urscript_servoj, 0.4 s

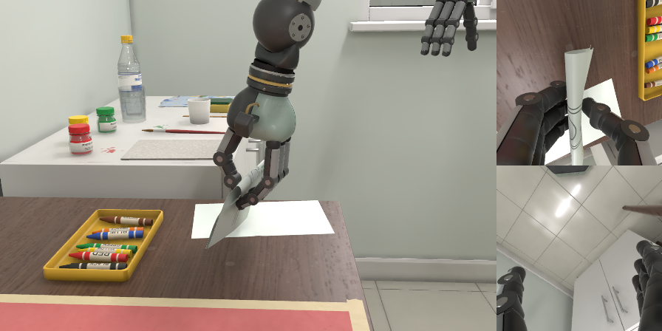R joints 133 -8 -122 69 -71 52 74, 556 51 1006, 0 0 -100, 0 100 0, 126, tips 0 -75 145, 23 74 147, 0 74 147, -23 74 147. L joints -38 117 17 79 -60 16 -53, 529 648 842, 18 14 -97, 87 45 22, 0, tips 0 11 144, 23 -6 146, 0 -7 147, -23 -6 146. Torso joints 586. Camera 13 1084 1088, 73 -62 -29, -65 -76 -1
servoj([2.3150, -0.1343, -2.1250, 1.2110, -1.2407, 0.9130, 1.2851]) # right
rq_move(0) # right
set_thumb([0.000, -0.075, 0.145]) # right
set_index([0.023, 0.074, 0.147]) # right
set_middle([0.000, 0.074, 0.147]) # right
set_ring([-0.023, 0.074, 0.147]) # right
servoj([-0.6633, 2.0455, 0.2930, 1.3707, -1.0452, 0.2805, -0.9220]) # left
rq_move(255) # left
set_thumb([0.000, 0.011, 0.144]) # left
set_index([0.023, -0.006, 0.146]) # left
set_middle([0.000, -0.007, 0.147]) # left
set_ring([-0.023, -0.006, 0.146]) # left
set_torso([0.586])

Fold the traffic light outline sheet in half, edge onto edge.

servoj([2.3159, -0.1370, -2.1287, 1.2053, -1.2413, 0.9170, 1.2809]) # right
servoj([-0.3441, 1.7600, 0.2002, 1.6121, -1.0441, -0.2000, -0.8962]) # left
set_thumb([0.000, 0.010, 0.144]) # left
set_index([0.023, -0.005, 0.146]) # left
set_middle([0.000, -0.006, 0.147]) # left
set_ring([-0.023, -0.005, 0.145]) # left
set_torso([0.584])
